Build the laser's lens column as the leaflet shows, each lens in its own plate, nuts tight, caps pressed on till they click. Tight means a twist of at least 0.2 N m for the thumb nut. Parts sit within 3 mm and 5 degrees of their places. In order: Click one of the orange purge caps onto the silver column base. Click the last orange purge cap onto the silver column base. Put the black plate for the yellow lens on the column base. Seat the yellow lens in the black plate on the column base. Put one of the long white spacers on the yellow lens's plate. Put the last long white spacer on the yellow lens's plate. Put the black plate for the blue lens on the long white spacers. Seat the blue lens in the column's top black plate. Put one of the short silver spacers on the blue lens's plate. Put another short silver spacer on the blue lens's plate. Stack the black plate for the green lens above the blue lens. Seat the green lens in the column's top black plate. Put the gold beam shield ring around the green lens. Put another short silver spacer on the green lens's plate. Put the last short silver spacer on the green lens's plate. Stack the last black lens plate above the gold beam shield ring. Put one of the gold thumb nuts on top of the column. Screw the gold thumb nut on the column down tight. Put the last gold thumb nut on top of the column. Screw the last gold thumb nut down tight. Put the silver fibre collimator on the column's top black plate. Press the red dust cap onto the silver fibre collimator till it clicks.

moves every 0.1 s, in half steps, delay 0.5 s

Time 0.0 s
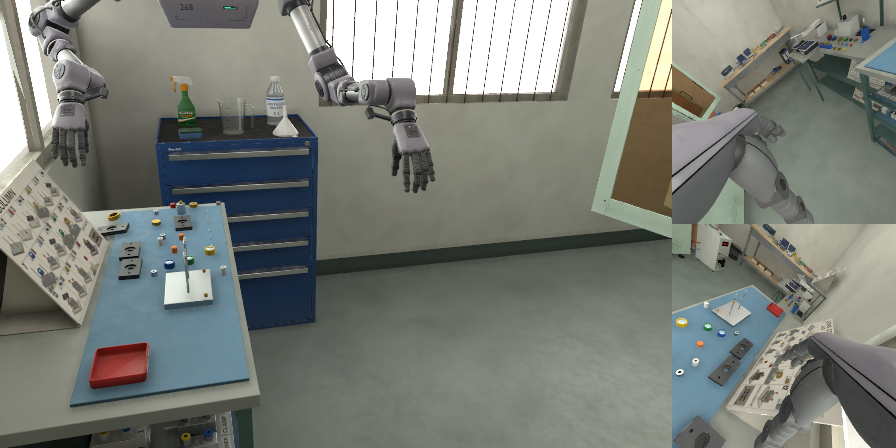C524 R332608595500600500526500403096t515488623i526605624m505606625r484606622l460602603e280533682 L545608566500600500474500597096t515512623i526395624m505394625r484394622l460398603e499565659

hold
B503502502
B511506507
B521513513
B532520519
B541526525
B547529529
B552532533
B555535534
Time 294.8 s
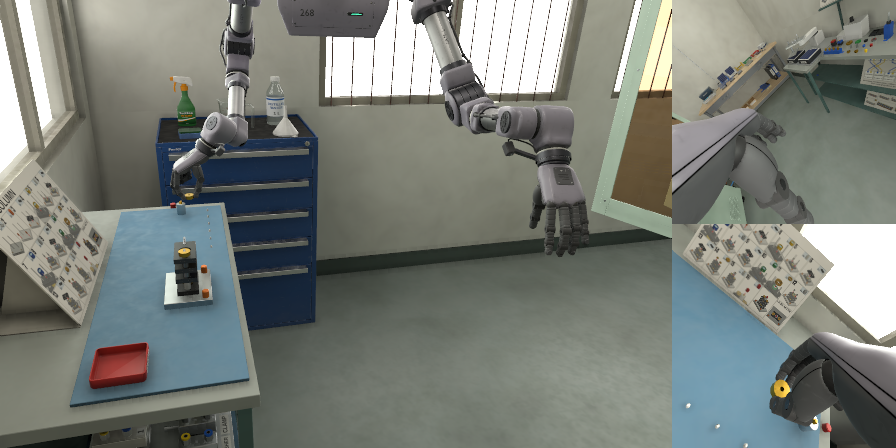C524 R395643618500600501409500459020t515529624i522564625m505563625r488543556l472541550e423543690 L605607486500600500499500600096t515512623i526395624m505394625r484394622l460398603e585564588

R510486449500462500500
R510488451500462500500
R511486450499462498500
R511486450499462498500
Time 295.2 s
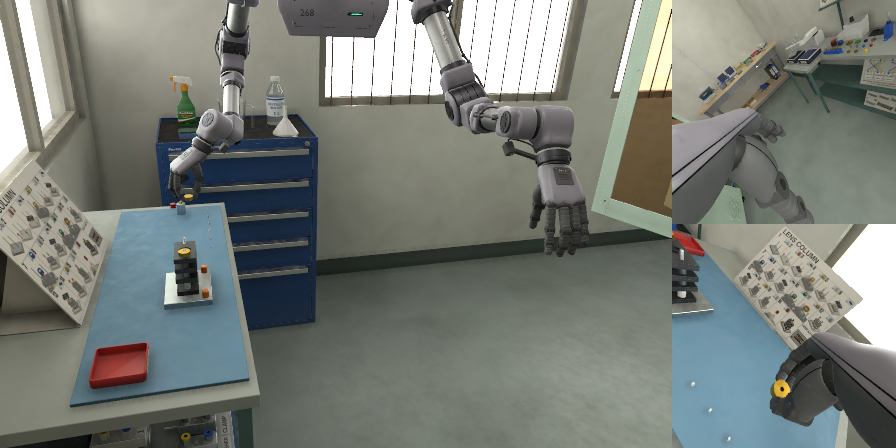C524 R397640609500600500422500438020t515529624i522563625m505562625r488543556l472541550e419543689 L605607486500600500499500600096t515512623i526395624m505394625r484394622l460398603e585564588

R512488452500462500500
R511488450500460500500
R511488450500462500500
R510488449500462500500t501512497
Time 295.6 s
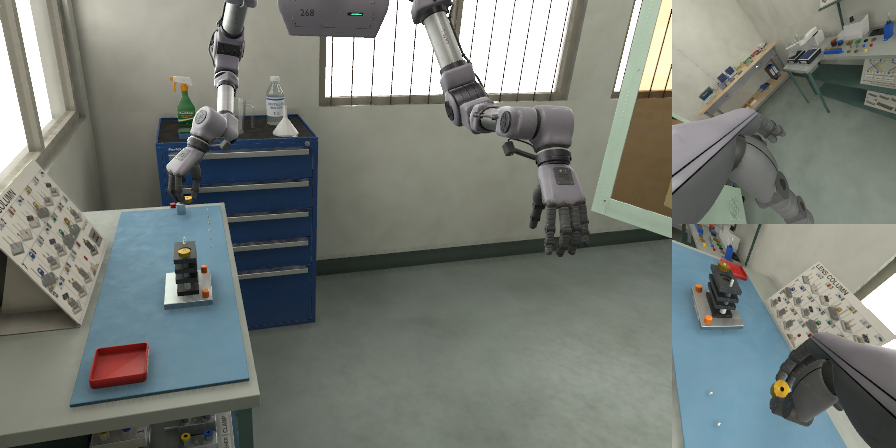C524 R399637598500600500442500418020t515529624i522563625m505562625r488543556l472541550e414544686 L605607486500600500499500600096t515512623i526395624m505394625r484394622l460398603e585564588

R511490450500462500500t501511497
R511490450500462500500t501512497i500494498
R511490450500460500500t501514497i499493498m500492497
R511490450500460500500t502516496m500491497
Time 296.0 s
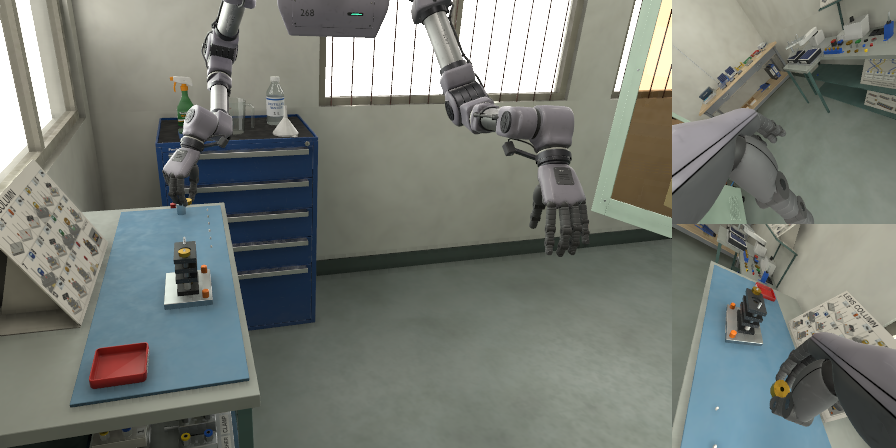C524 R401635588500600500467500406020t515528624i522563625m505562625r488543556l472541550e410547681 L605607486500600500499500600096t515512623i526395624m505394625r484394622l460398603e585564588

R511490450500460500500
R511490450499462498500m500491496
R510490449499462498500
R509490450500462500500
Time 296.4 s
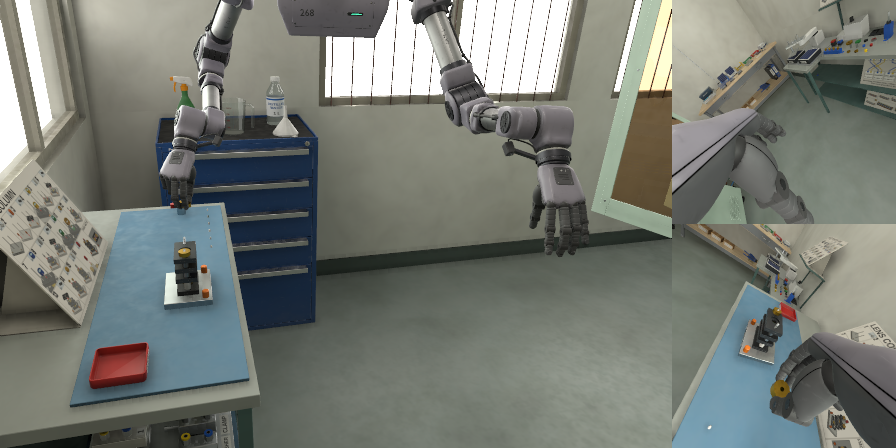C524 R404633577500600500495500400019t515528624i522563625m505562625r488543556l472541550e404550675 L605607486500600500499500600096t515512623i526395624m505394625r484394622l460398603e585564588

R511492450502462499500
R511492450502462499500
R511490450500462500500
R511490450500462500500
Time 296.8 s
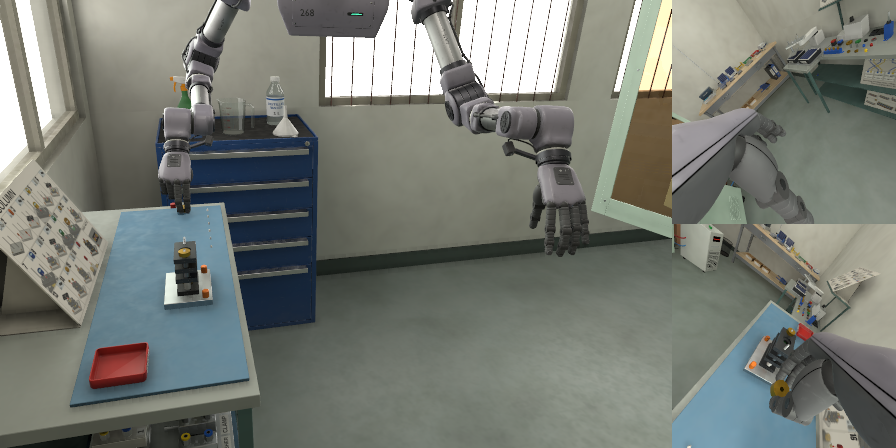C524 R407631565500600499527499404019t516529624i522563625m505562625r488543556l472541550e397552665 L605607486500600500499500600096t515512623i526395624m505394625r484394622l460398603e585564588

R511492450500462500500
R510492449500460500500
R511492450500460500500
R509496454500462500500
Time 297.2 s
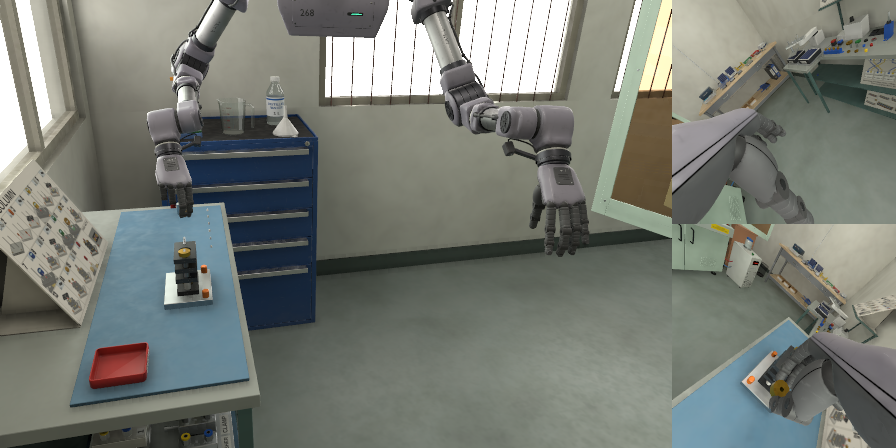C524 R409629556500600500549500413019t516529624i522563625m505562625r488543556l472541550e393556653 L605607486500600500499500600096t515512623i526395624m505394625r484394622l460398603e585564588

R509506461502462499500t500516495
R506518472502464499500
R504528483500466500500
R501528494500474500500
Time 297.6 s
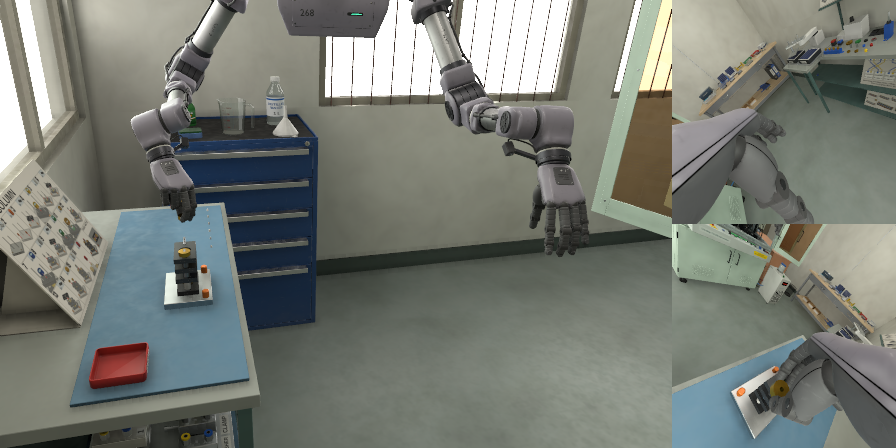C524 R411628545500600500572500431019t516529624i522563625m505562625r488543556l472541550e393561639 L605607486500600500499500600096t515512623i526395624m505394625r484394622l460398603e585564588

R502522499
R500512500t501513496i500494498m500492497
Rt501510497i500495498m500493497
hold
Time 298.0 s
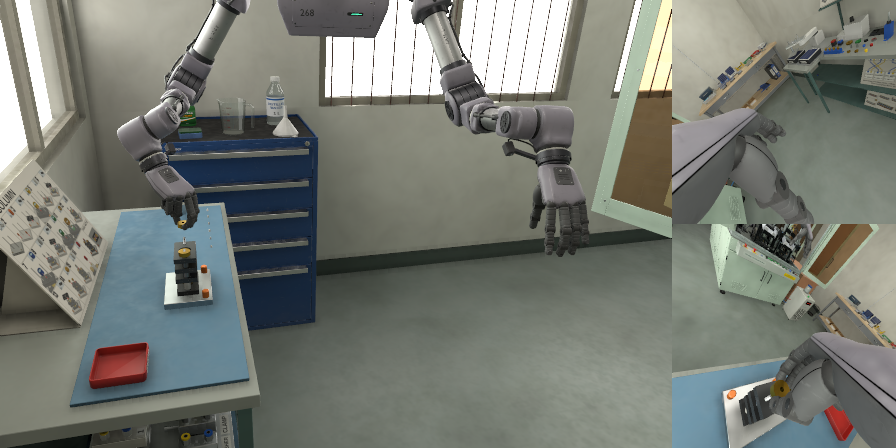C524 R413632539500600500589500455019t515529624i522563625m505562625r488543556l472541550e398566626 L605607486500600500499500600096t515512623i526395624m505394625r484394622l460398603e585564588

Rt501511497i500496499
hold
hold
R500502500
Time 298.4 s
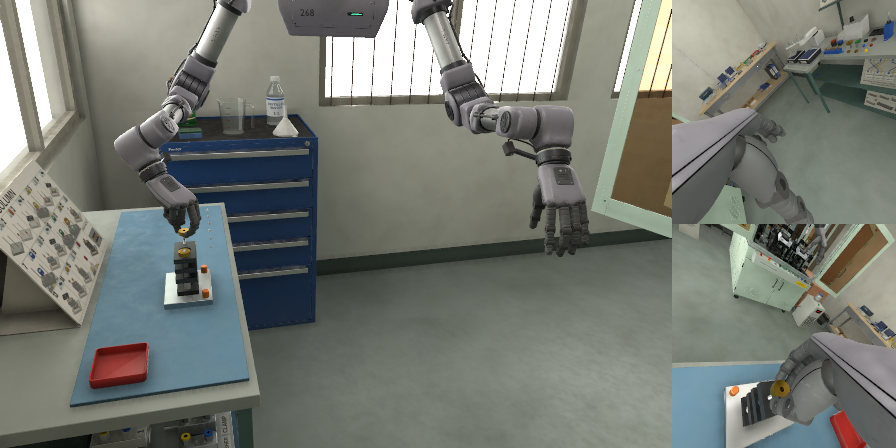C524 R413634539500600500590500457020t515528624i522563625m505562625r488543556l472541550e400567624 L605607486500600500499500600096t515512623i526395624m505394625r484394622l460398603e585564588

R500504500
R500506500
R500508500
R500510500
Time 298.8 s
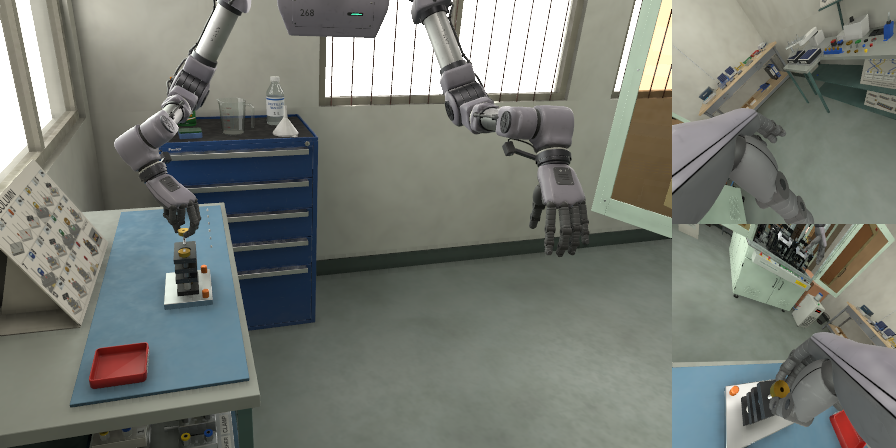C524 R413634539500600500590500457020t515528624i522563625m505562625r488543556l472541550e400567624 L605607486500600500499500600096t515512623i526395624m505394625r484394622l460398603e585564588

R500510500
R500510500
R500510500
R500510500
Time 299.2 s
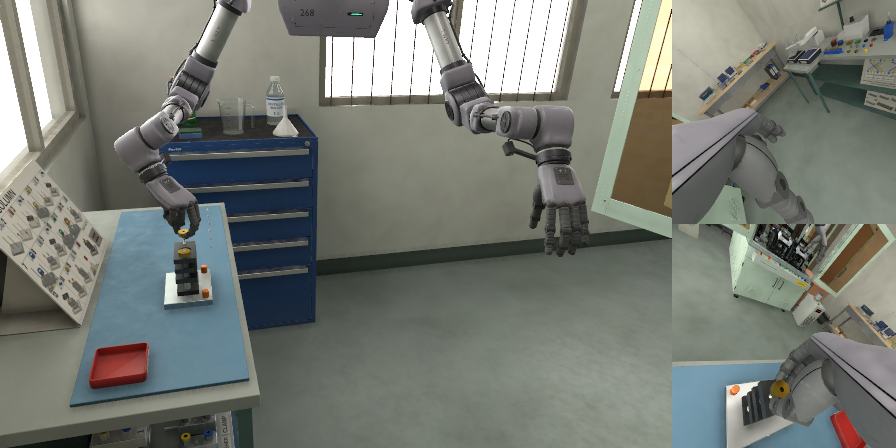C524 R413635539500600500590500457020t515528624i522563625m505562625r488543556l472541550e401568624 L605607486500600500499500600096t515512623i526395624m505394625r484394622l460398603e585564588

R499508498
R499508498
R500508500
R500500500t501513497i500495499
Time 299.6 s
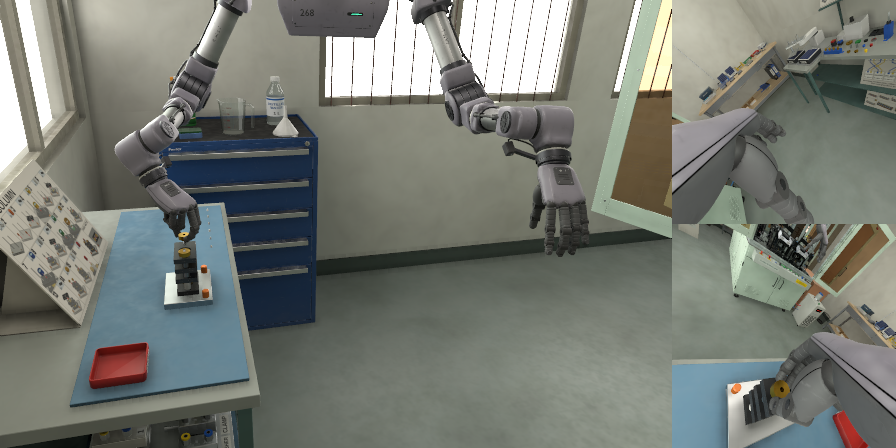C524 R413638539500600500590500457020t515528624i522563625m505562625r488543556l472541550e402568623 L605607486500600500499500600096t515512623i526395624m505394625r484394622l460398603e585564588

Rt501514496i500494498
hold
hold
hold
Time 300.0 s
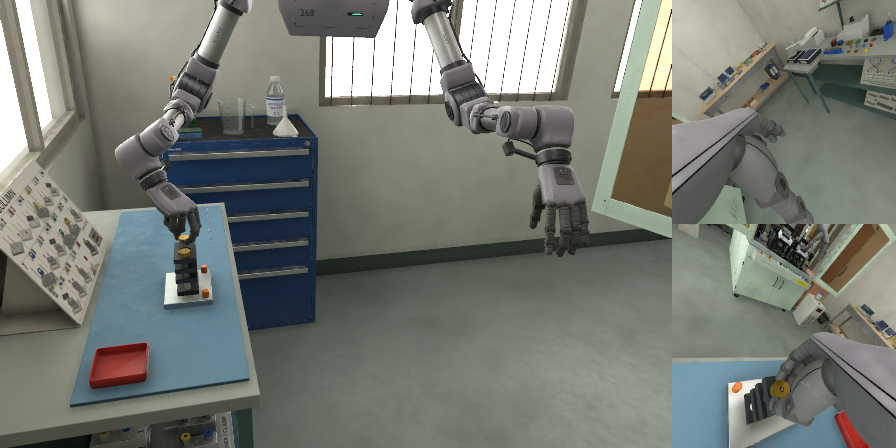C524 R413639539500600500590500457019t515528624i522563625m505562625r488543556l472541550e402569622 L605607486500600500499500600096t515512623i526395624m505394625r484394622l460398603e585564588

hold
R500500500498510501500t501512497i500496499
R500500500498528501500i500495499
R500500500500560500500t501513497
R499502498500592500500
R500502500500608500500
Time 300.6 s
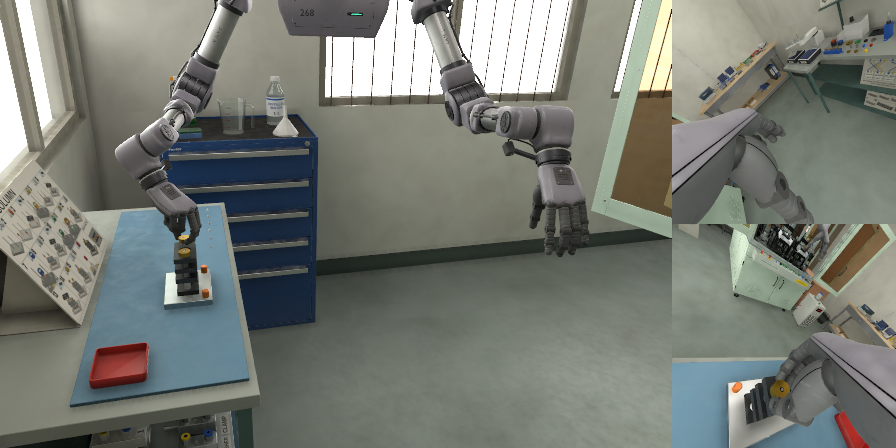C524 R413639539500600500590500457019t515528624i522563625m505562625r488543556l472541550e402569623 L605607486500600500499500600096t515512623i526395624m505394625r484394622l460398603e585564588

R500502500498610501500t501514496i500493498m500493497
R500502500498612501500t501515496m500492497
R500502500499610503500
R500502500499612503500
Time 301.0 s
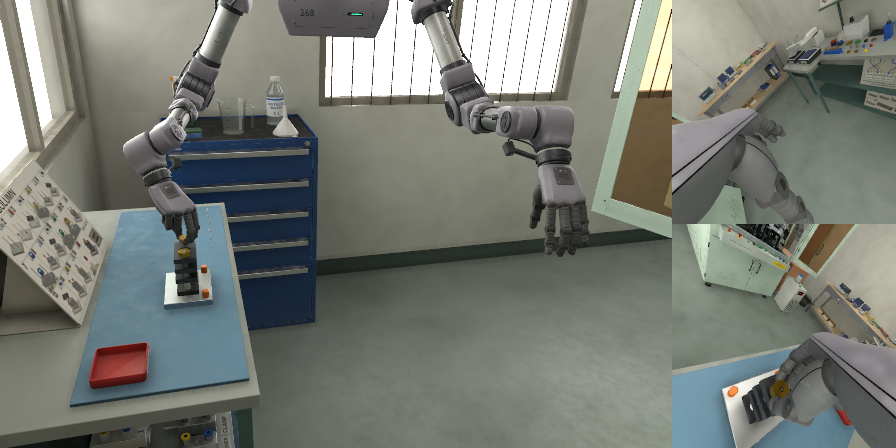C524 R412639539500600500558500419019t516528624i522563625m505562625r488543556l472541550e405569632 L605607486500600500499500600096t515512623i526395624m505394625r484394622l460398603e585564588

R500502500501610502500
R500502500501612502500
R500502500502612503500t501514496i500494498m500493497
R500502500502612503500t501513496
